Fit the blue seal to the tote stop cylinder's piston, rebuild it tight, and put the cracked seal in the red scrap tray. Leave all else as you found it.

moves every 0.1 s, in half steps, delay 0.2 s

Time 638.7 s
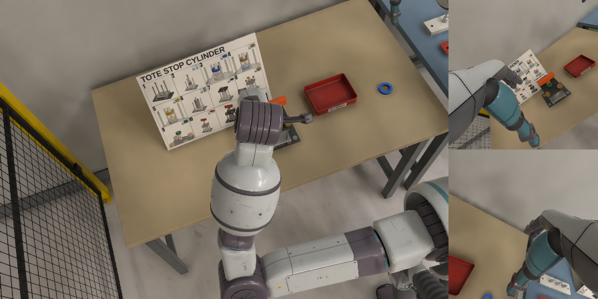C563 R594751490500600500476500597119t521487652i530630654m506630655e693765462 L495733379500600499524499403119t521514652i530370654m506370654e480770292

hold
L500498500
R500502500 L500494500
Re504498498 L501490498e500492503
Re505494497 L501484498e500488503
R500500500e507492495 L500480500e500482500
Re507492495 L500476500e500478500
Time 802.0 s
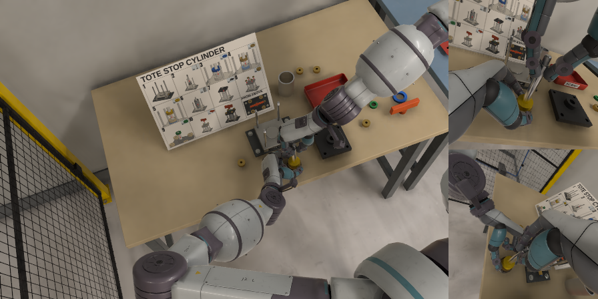C563 R521804399501600499403501526001t522546652i534568654m508569654e639700440 L520831398564565542555499417022t522472653i523416655m509444579e440730284

R496502500503602499500t505520493i497489496e412536493
R498502499501604498500e395528486
R498502499503604497500
R500502500502604494500e391538475 L503502499
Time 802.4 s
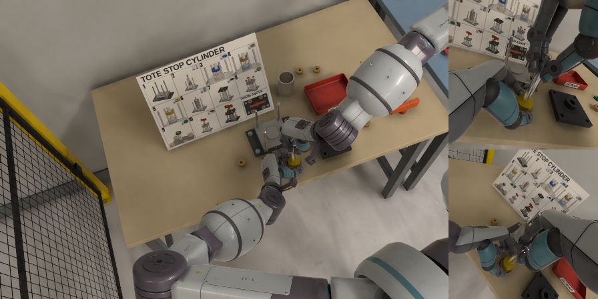C563 R521804399499600498446501584001t523546653i533569654m508568653e625709439 L520831398564565542555499417022t522472653i523416655m509444579e440729284

R500502500502604496500e399534472
R501502498502604496500t502521492i498490496m500492496e403510467
R501502498502604494500e414508468
R500500500501580494500e436502473
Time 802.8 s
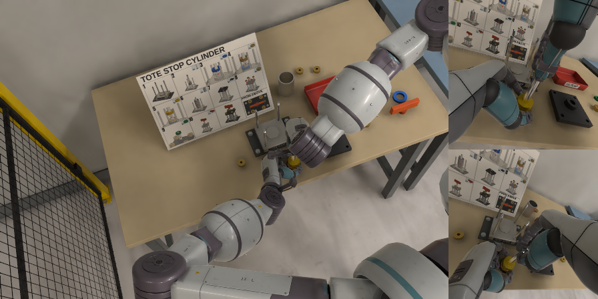C563 R521804399497600499520502598002t522546653i533568654m508568654e605715434 L520831399564565542555499417022t522472653i523415655m509444579e440730284

R500500500500540496500
hold
hold
hold
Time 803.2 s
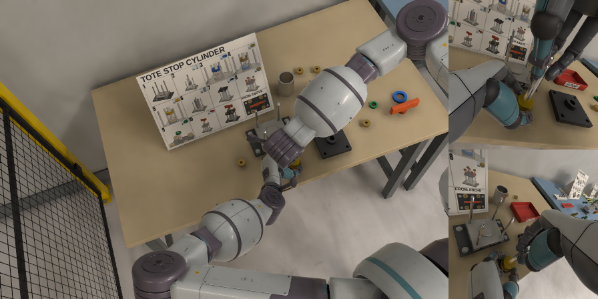C563 R521804399499600500554500584001t521546652i534568654m508569654e597716431 L520831399564565542555499417022t522472653i523415655m509444579e440730284

hold
Rt503516494i498493497m500492496
R500498500t501505498i499498499m500497499
Rt500499500i500501500m500501500
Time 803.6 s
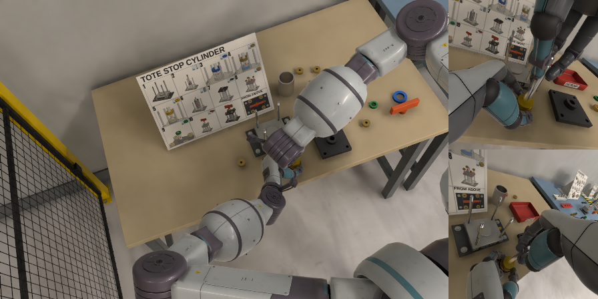C563 R521804399500600500553500585002t520546652i534568654m508569654e597716431 L520831399564565542555499417022t522472653i523415655m509444579e440730284

hold
R503500499i500501500m500501500
R503500499500494500500t501500500i500501500m500501500
R502500501500458500500t500498500i500503500m500503500e516476504
R502500501500420500500t500493500i500509500m500508500
R503500499500400500500t500490500i499512500m501510500e559450519
